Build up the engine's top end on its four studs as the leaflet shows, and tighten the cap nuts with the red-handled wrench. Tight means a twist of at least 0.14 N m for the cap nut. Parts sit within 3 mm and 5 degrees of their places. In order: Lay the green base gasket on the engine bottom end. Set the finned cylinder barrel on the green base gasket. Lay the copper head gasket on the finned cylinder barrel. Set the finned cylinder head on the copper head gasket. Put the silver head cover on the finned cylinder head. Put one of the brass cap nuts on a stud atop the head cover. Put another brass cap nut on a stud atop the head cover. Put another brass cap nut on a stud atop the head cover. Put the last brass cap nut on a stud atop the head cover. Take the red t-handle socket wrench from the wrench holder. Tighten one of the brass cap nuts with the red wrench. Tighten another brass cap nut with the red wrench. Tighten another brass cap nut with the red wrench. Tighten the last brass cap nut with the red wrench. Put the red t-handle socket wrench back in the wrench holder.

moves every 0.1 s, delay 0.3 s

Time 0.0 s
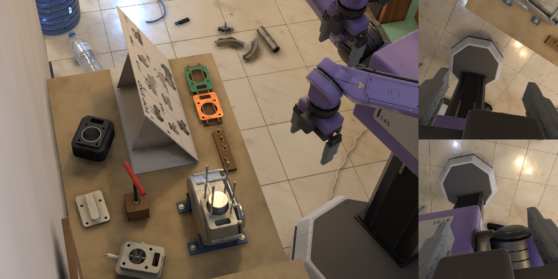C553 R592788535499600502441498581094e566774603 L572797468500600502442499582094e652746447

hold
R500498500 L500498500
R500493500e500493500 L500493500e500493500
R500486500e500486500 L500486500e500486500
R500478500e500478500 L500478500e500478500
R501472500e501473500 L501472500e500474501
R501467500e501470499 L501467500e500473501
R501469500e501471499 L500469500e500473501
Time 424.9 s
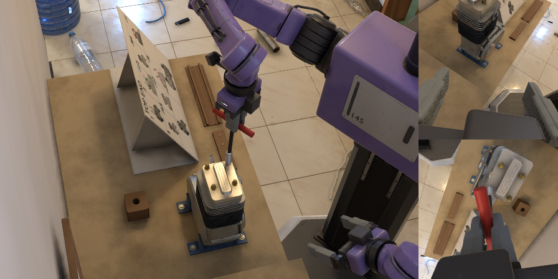C553 R526788474498600499425498434013e508755553 L576808417448560561576500565094e690765379

hold
R500499500501501500500
hold
hold
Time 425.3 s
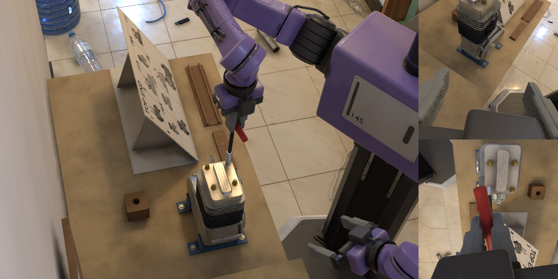C553 R526788474498600499411498455013e508755553 L576808417448560561576500565094e690765379

hold
R500500500500508501500
R500500500500515501500
R499500499500521501500
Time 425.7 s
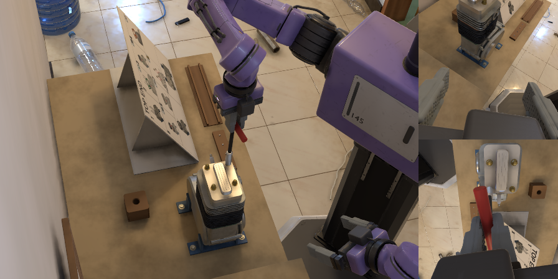C553 R526788474498600500410498456013e508755553 L576808417448560561576500565094e690765379

R498500498500523500500
R498500498500524500500
R498500498500524500500
R498500498500524500500
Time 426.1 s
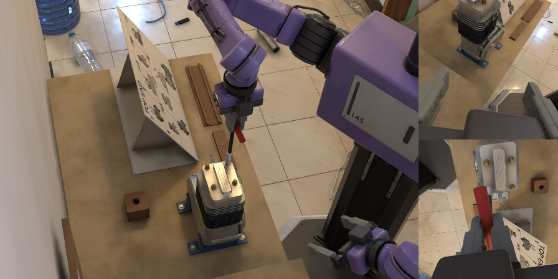C553 R526788474497600500404498472013e507755552 L577808417448560561576500565094e690765379

R499500499500522500500
R499500499500516500500
hold
hold
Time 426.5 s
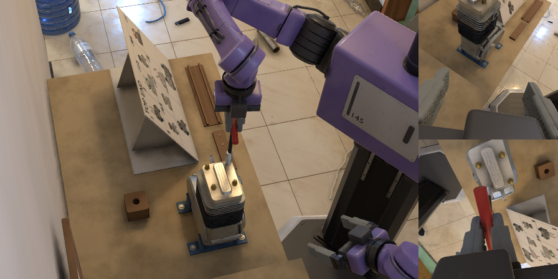C553 R526788473498600502400498500013e507755551 L576808417448560561576500565094e690765379

hold
hold
R500499500499497501492
R500497500499495501500
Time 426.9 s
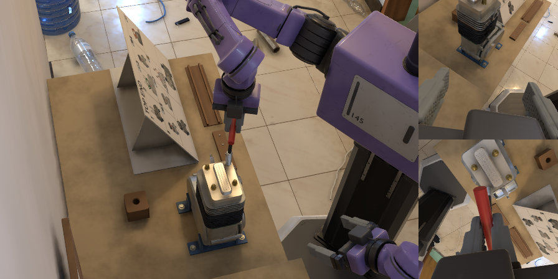C553 R526788473498600502401498510013e507755551 L576808417448560561576500565094e690765379

R500494500499495501500
R500492500499496500500
R500493500500490500500
R501496500500482500500
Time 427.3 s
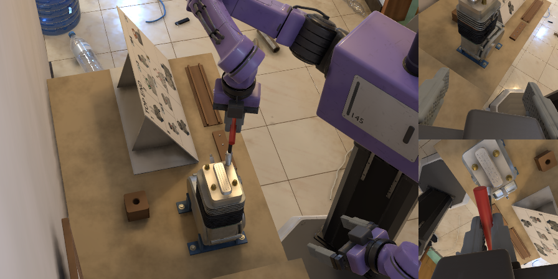C553 R526788474498600502400498506013e507755551 L576808417448560561576500565094e690765379

R502498500500470500500
R503499501500462500500
R503499501500456500500
R502499502500454500500
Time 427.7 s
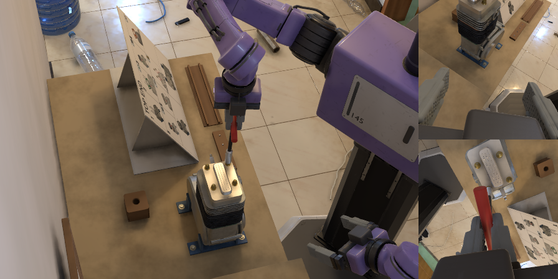C553 R526786473498600501401498488013e507754551 L576808417448560561576500565094e690765379

R502499501500453500500
R501499501500452500500
R501499501500452500500
R501499501500452500500
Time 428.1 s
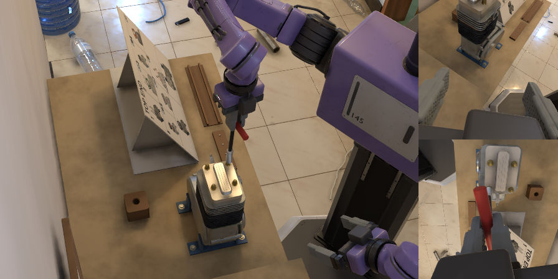C553 R526786473498600500420498440013e508753552 L576808417448560561576500565094e690765379

R501499501500453500500e500502501
R501499502500453500500
R501500502500453500500
R501500502500452500500
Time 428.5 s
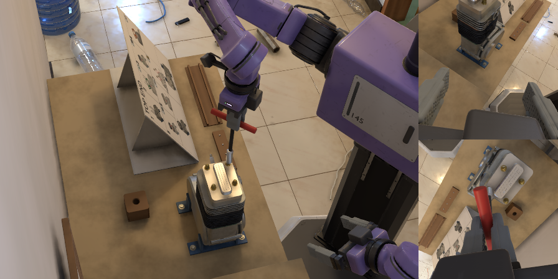C553 R527786473498600499464498407013e508752552 L576808417448560561576500565094e690765379

R501500502500452500500
R501500502500452500500
R500499501499452499500
R500500501499453499500
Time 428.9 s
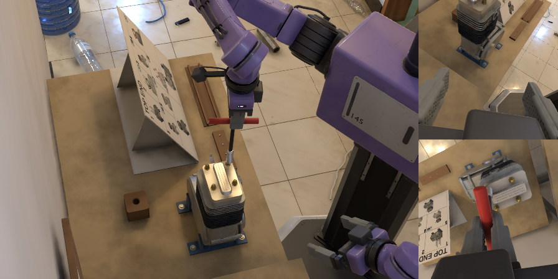C553 R528786473499600498519498402013e509752553 L576808417448560561576500565094e690766379

R499499501499453499500
R499500501499453499500
R499499501500452499500
R500499501500452500500
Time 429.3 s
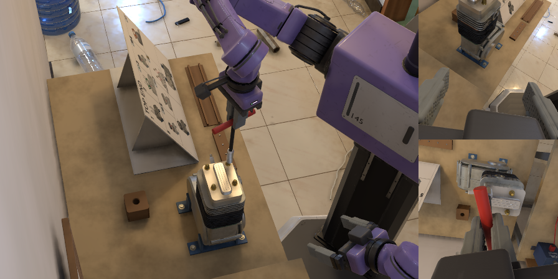C553 R528786474501600498568498427013e509752554 L576808417448560561576500565094e690766379

R500499501500452500500
R499499501500452500500
R498500501500452500500
R498500501500453499500
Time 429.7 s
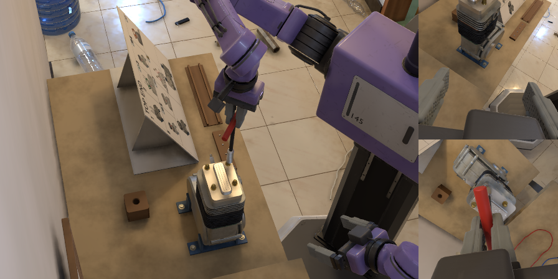C553 R528786474502600499597498474013e510751554 L576808417448560561576500565094e690766379

R498500500500453499500
R498499500500453500500
R499499499500452500500
R499499499500452500500
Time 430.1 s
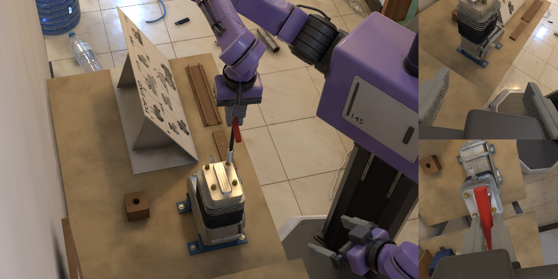C553 R528786475503600500596498529013e510751555 L576808417448560561576500565094e690766379

R499499499500452500500
R498500499500452500500e498501499
R498500499500453500500
R498500499500453500500
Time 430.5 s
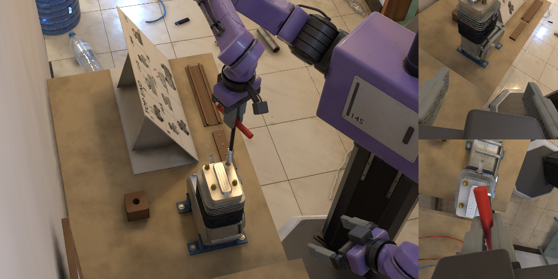C553 R527786475502600502565498576013e510750555 L576808417448560561576500565094e690766379

R499500499500453500500
R499500499500452500500
R500499499500452500500
R500499499500453500500
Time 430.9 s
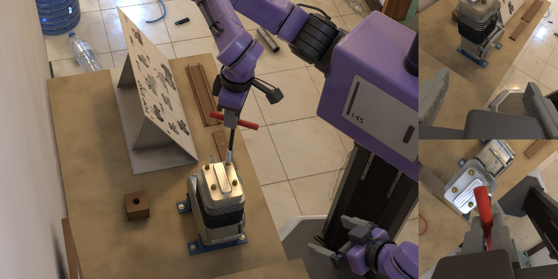C553 R526786476501600502516498599013e510750555 L576808417448560561576500565094e690765379

R501499498500460500500
R500499498500468500500
R500499498500480500500
R500499499
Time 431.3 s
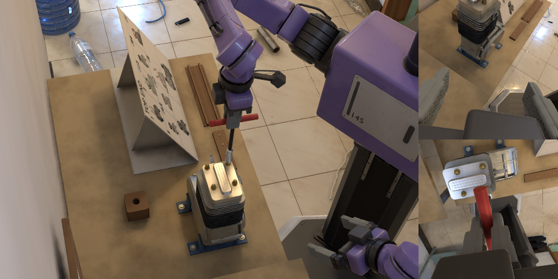C553 R526786475500600502463498593013e510749555 L576808417448560561576500565094e690765379

hold
hold
hold
hold
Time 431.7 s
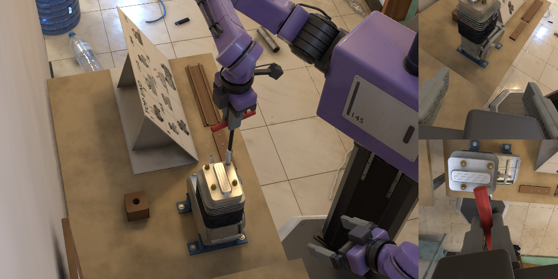C553 R525786475499600502447498585013e510749554 L576808417448560561576500565094e690765379

R501500499
R500502499
R500503500
R500504500
R501504500
R501504500
R500503500
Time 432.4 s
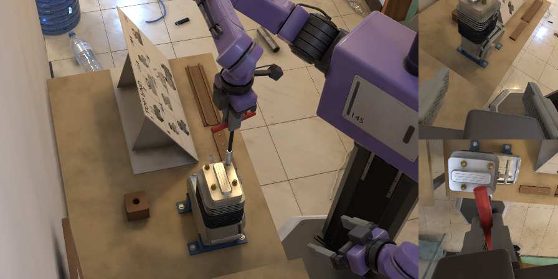C553 R525787475499600502447498585013e510749554 L576808417448560561576500565094e690765379

R500502500
hold
hold
hold
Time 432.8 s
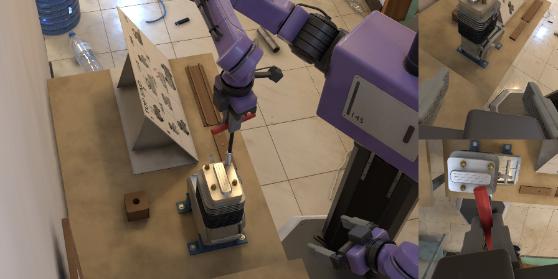C553 R525788475499600502447498585013e510749554 L576808417448560561576500565094e690765379

hold
R500499500500508500507
R499499500500518500500
R499499501500534500500
R499500501500547500500
